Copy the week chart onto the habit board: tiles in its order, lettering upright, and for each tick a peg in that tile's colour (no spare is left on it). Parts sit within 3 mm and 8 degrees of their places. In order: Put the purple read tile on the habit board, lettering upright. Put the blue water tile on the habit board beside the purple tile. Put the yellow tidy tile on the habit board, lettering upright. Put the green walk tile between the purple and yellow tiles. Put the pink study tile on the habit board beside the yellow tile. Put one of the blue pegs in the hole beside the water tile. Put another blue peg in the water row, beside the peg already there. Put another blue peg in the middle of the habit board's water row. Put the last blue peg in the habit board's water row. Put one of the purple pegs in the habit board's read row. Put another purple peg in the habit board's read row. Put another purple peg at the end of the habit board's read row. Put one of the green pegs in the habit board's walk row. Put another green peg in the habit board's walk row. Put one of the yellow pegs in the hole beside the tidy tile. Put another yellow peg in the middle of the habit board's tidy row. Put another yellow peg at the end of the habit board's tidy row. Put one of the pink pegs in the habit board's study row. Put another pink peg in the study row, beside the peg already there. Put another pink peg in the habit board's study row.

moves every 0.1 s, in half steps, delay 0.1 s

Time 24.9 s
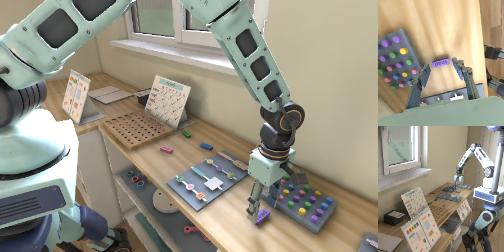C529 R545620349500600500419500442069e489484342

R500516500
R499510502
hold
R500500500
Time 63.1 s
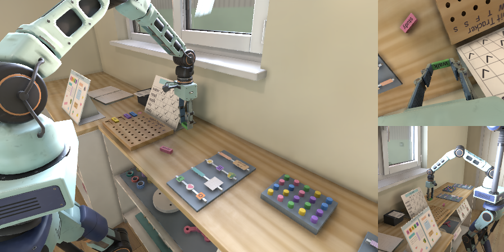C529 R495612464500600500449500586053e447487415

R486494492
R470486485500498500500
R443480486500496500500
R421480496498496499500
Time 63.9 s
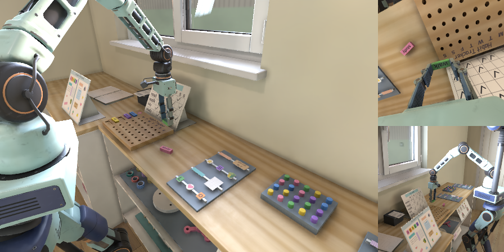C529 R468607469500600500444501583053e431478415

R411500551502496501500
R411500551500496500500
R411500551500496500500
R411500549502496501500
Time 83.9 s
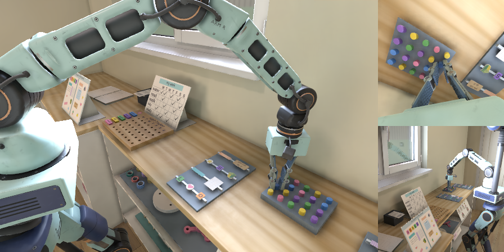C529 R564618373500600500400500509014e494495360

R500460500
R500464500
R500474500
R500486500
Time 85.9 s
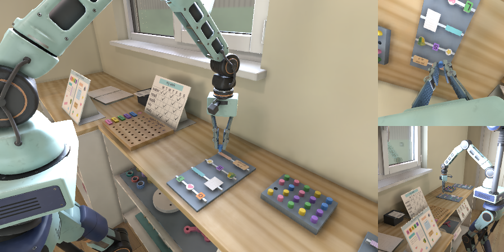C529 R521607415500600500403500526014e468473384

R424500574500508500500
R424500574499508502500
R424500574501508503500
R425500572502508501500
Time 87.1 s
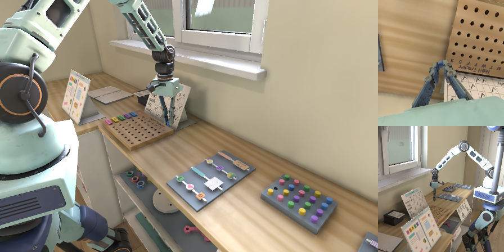C529 R471607464500600500410500544014e438476410

R425500572500508500500
R424500574500508500500
R424500574502508501500
R424500574501508503500
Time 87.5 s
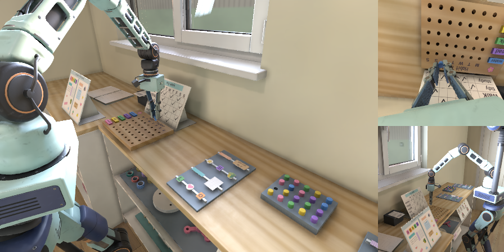C529 R455607481500600500413500550014e428481418

R425500572501508503500
R425500572502508501500
R429502569502508501500
R444514554502508501500
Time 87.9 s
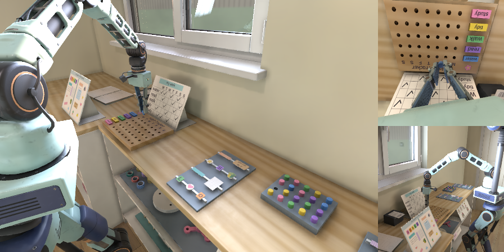C529 R439607497500600500416500555014e420490424

R462526538502506501500
R483524519502504501500
R495520507
hold
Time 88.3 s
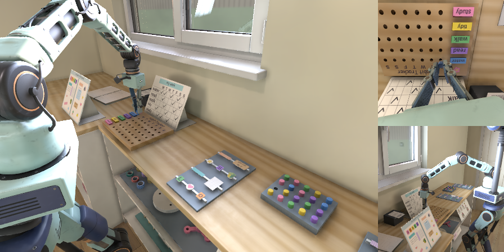C529 R433612502500600500418500558014e418497427

hold
R500500500
hold
R500500500498500499500
hold
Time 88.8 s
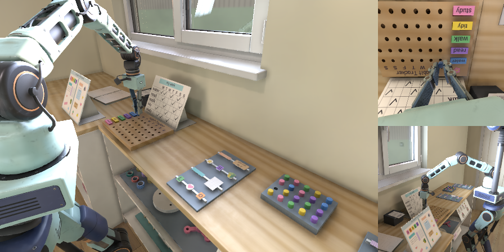C529 R434612502499600500418499558014e418497428

hold
hold
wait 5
R501512498
R501522498
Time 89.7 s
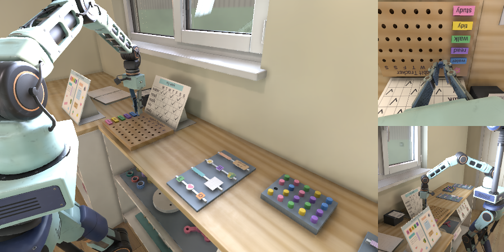C529 R434612502500600500418500558014e418498428

R501522498
R500516500
R500514500
R500514500
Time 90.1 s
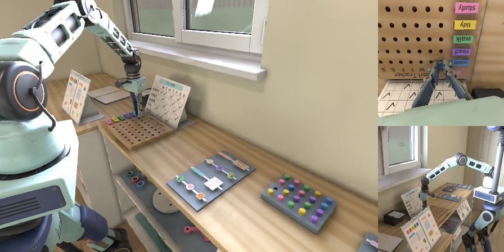C529 R434616501500600500418500558014e418500429

R500516500
R500514500
R500508500
hold
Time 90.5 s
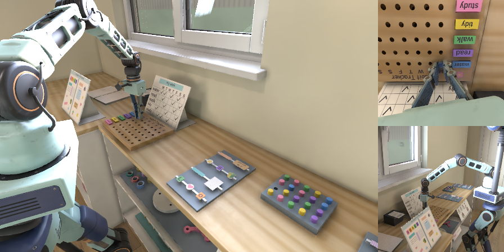C529 R433619501500600500418500558014e418502429

hold
R500504500500500500514
R500504500500500500510
hold
R500502500
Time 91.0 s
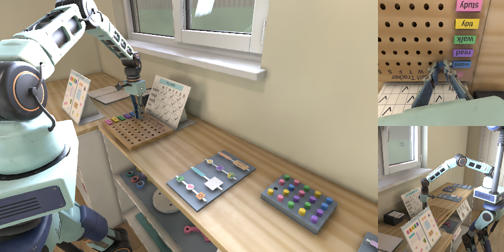C529 R433619502500600500418500558024e418502429

R502492501
R500474500
R510452491500502500500
R526438474500506500500
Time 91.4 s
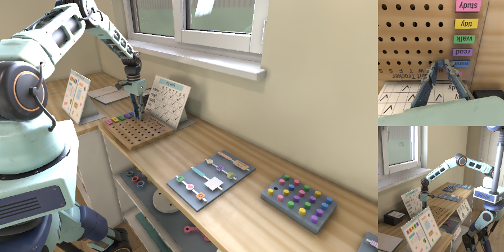C529 R434616501500600500418500558025e418498428

R549448456500510500500e511438470
R567476440500514500500
R577496428500516500500
R582500426500516500500
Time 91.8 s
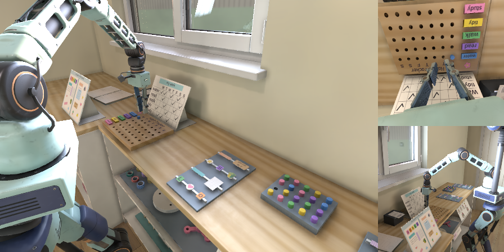C529 R446607490500600500424500565025e423485421

R580498426498518499500
R580500426498518499500
R579500427498516499500
R581500428498516499500
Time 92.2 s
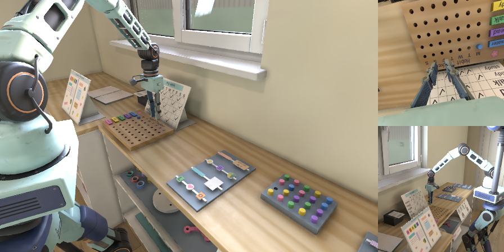C529 R463607474500600501433500574025e431479415

R581500428499516502500
R581500428499516502500
R581500424498516499500
R580500426498518499500
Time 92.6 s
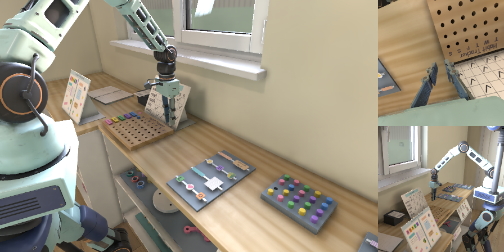C529 R481607458499600500443499582025e441475409

R582500426500518500500e538496477
R582502426500516500500e538498477
R579500427498516499500
R580500426498516499500
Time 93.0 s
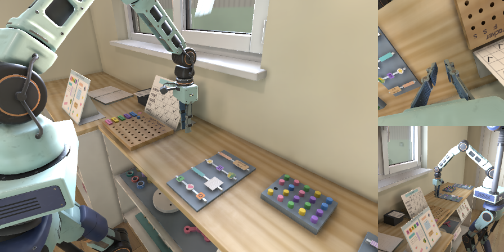C529 R499607441500600501454499589025e451475403

R579500427500516500500
R581500428500516500500
R582500426499518497500
R582500426499518497500
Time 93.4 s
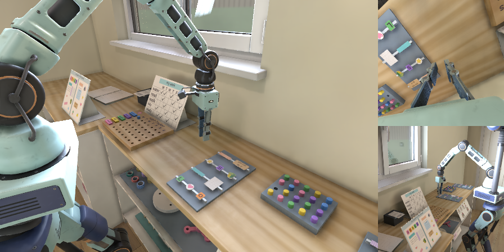C529 R516607425499600500465500594025e461476396

R582498426500516500500
R580500426500516500500
R579502427500518500500
R578500429500518500500
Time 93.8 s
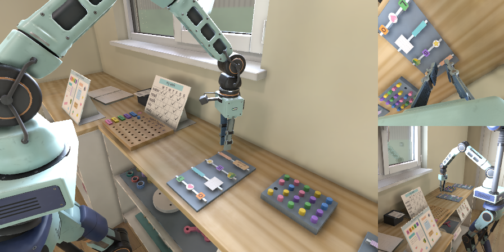C529 R534607409500600500478500598025e472480389

R582500426501516498500
R582500426499516497500
R580500426498516499500
R580500426500516500500
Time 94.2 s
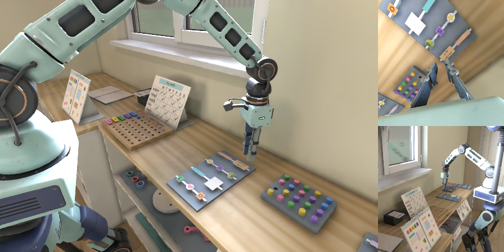C529 R552607392500600500491500600025e482488381

R582500426501518498500
R581500428501518498500
R569508436501516498500
R552520450501514498500
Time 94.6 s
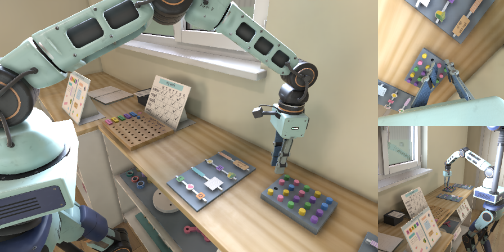C529 R569607376499600500504500600025e492499372

R532526472501510498500
R514524488
R503516497
hold
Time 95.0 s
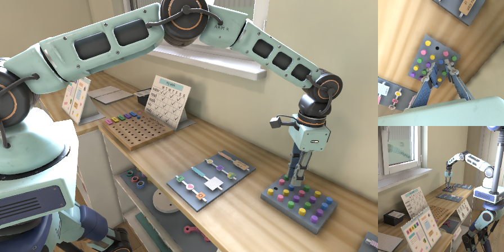C529 R575612371499600501510499600025e495505369

hold
hold
hold
hold
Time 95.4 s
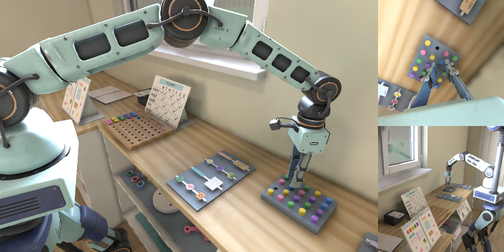C529 R575612371500600501510499600025e495505369

R500512500498502499500
R502524501
R502528501
R500522500
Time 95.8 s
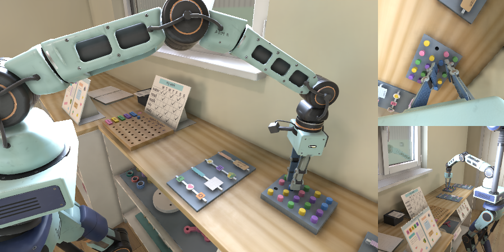C529 R575616371500600500510500599025e496508369

R498520499
R500516500
R500510500
R500504500
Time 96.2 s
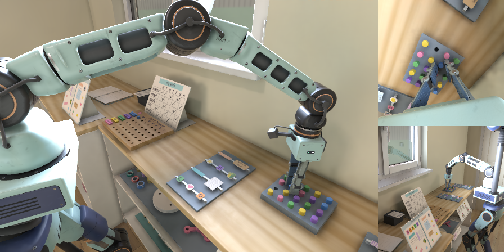C529 R575620371500600500510500599025e496510369

R500502500500500500484
hold
hold
hold
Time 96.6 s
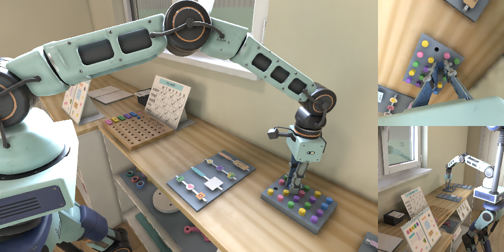C529 R575620371500600500510500599015e496510369

hold
hold
R500498500
R500490500e499498506
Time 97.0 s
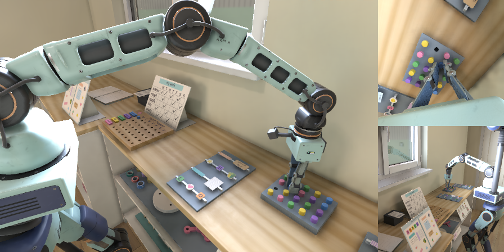C529 R575620371500600500510500599015e496510369

R500478500
R499466502
R500460500
R500464500
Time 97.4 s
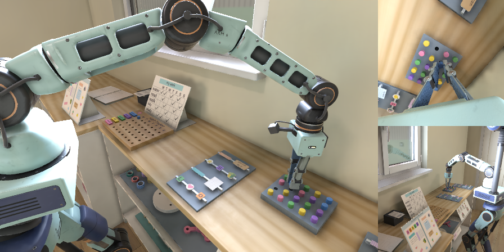C529 R575613371501600500510500599015e495506370

R500472500
R500484500
hold
hold
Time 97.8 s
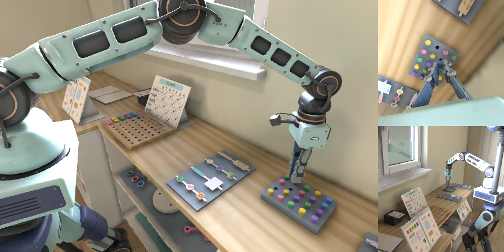C529 R575609371500600500510500599015e494504370

R488498512500496500500
R472494525500490500500
R452488545500484500500
R433488558499480502500
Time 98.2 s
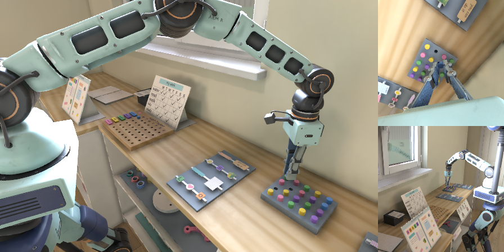C529 R569608376501600500503500600015e491497374

R425492568499476502500
R421496573499474502500
R421498573499474502500
R422498571499474502500
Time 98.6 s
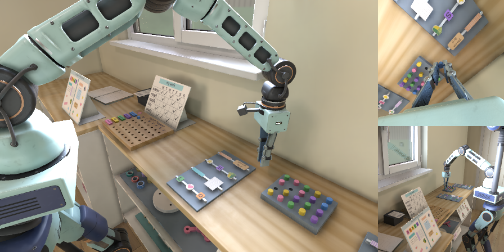C529 R552607392500600500484500599015e481486382

R422500571499474502500
R419500572500474500500e454470535
R419500572500476500500e453474534
R420498570501476503500e457478529
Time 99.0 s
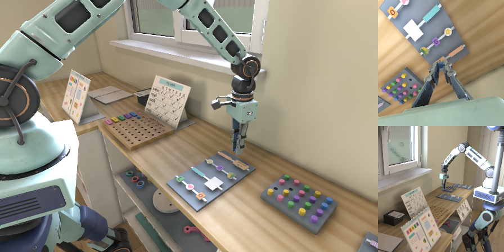C529 R535607408501600500465501594015e470479389

R422500571501474503500
R421500573499474502500
R419500572499474502500
R419500572500474500500
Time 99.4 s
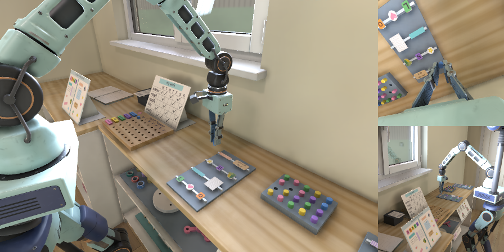C529 R517607424500600500447500585015e461475395

R422498571500474500500
R421500573502476501500
R421500573502476501500
R421500573500474500500
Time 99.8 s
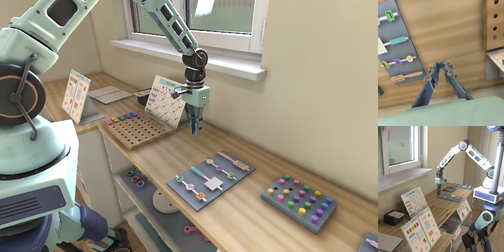C529 R500607439500600500432500574015e452473401

R419498572500474500500
R422500571499474502500
R422500571502474501500
R419500572502476501500
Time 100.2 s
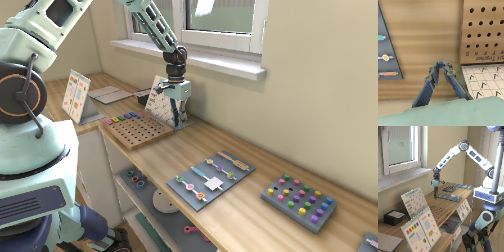C529 R482607456500600500419500558015e443474407

R420500570500476500500
R422500571500474500500
R422500571502474501500
R422500571502474501500e459522530
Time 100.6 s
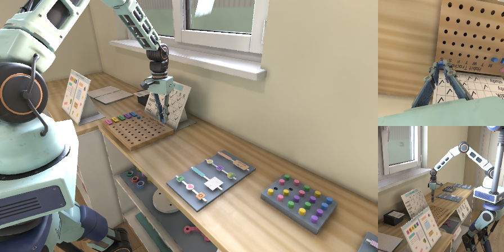C529 R465606471500600500409500542015e435478413

R420500570500474500500e458526532
R420500570500476500500
R422500571502476501500
R428502567502476501500
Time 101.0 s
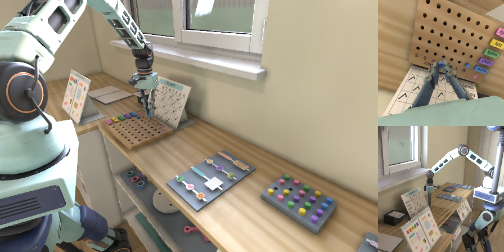C529 R448607487500600500403500523015e427484420

R442512553502478501500
R462524534502482501500
R482526516502488501500
R496520505
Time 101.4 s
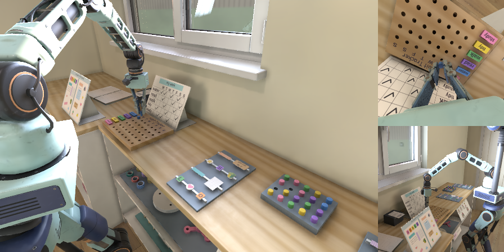C529 R438611495500600500400500510015e424491424

R500510500
hold
hold
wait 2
R500512500
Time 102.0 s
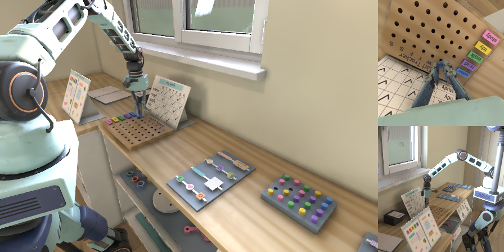C529 R438612495499600500400499510015e424492424

R498522499498500499500
R498522499
R500514500
R500512500
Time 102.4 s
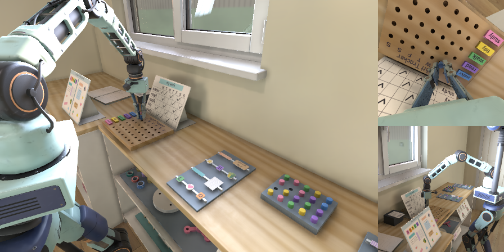C529 R438616495500600499400500510015e424494426

R500514500
R500516500
R500514500
hold
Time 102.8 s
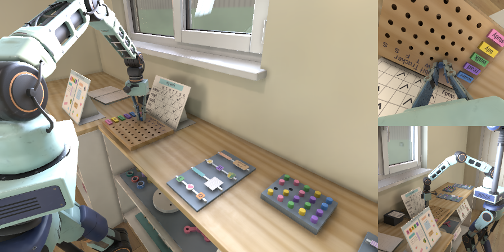C529 R438619495500600499400500510015e424496427

hold
R500500500500500500514
R500500500500500500510
hold
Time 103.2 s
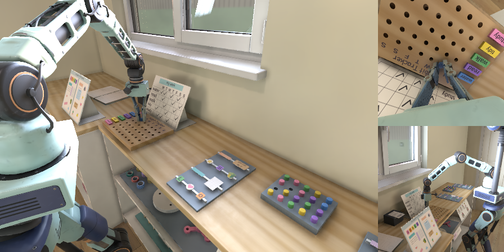C529 R438619495500600500400500510017e424496427

hold
R503498499
R503482499
R503462497
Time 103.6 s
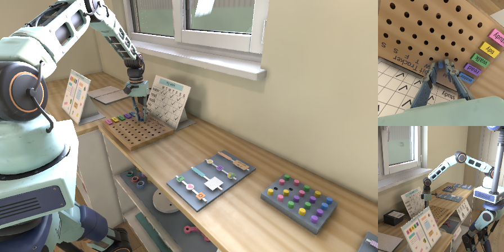C529 R438619495500600499400500510025e424495426

R518444484501504498500
R537440464501512498500
R561460444500518500500
R576488430498522499500
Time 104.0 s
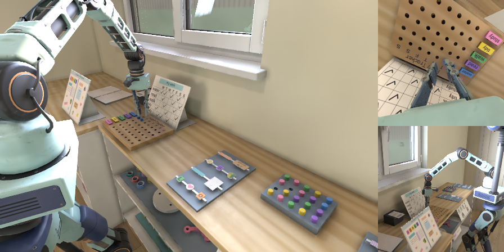C529 R444607490501600501401501516025e427484419

R582502426498522499500
R580500426498522499500
R580498426499524497500e526474474
R581500424499524497500e526478474
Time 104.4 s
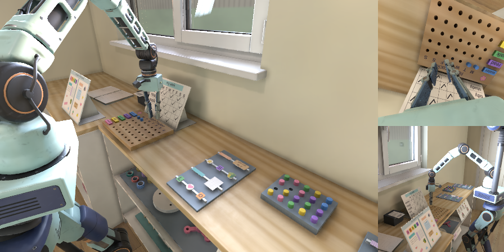C529 R462607473501600500405501533025e434477413

R583500425501524498500e532482472
R582500426501524498500
R581500424498522499500
R581500424498522499500
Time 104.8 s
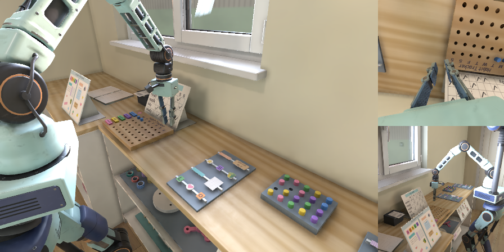C529 R480607456503600500413502549025e442473406

R583500425499524497500
R582500426499524497500
R581500424501524498500
R583500425501524498500
